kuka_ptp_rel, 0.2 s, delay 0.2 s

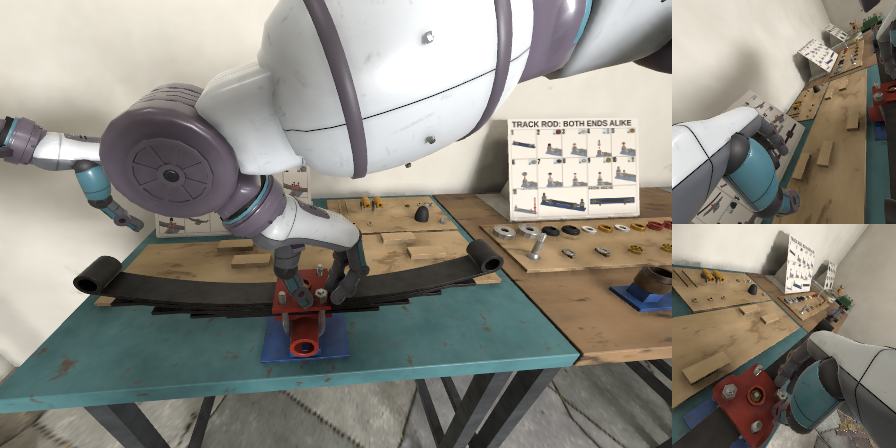R joints 157 18 -103 123 105 -109 167, 541 -4 120, 0 0 -100, 35 -94 0, 23, tips 21 35 153, 34 79 154, 9 78 154. L joints -23 106 70 110 116 -46 -20, 718 298 170, 17 -20 -97, -63 73 -26, 57, tips 21 -19 153, 30 -97 155, 6 -96 155. Torso joints 273. Base. Head -4 31. Camera 269 -6 395, 85 -6 -52, -7 -100 0

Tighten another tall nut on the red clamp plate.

R: PTP_REL {A1 0.03, A2 0.97, A3 0.64, A4 1.50, A5 -2.64, A6 0.32, A7 -4.20}
R: GRIP(21.6)
L: PTP_REL {A1 0.06, A2 0.01, A3 0.00, A4 0.08, A5 -0.09, A6 -0.01, A7 0.13}
L: GRIP(56.7)
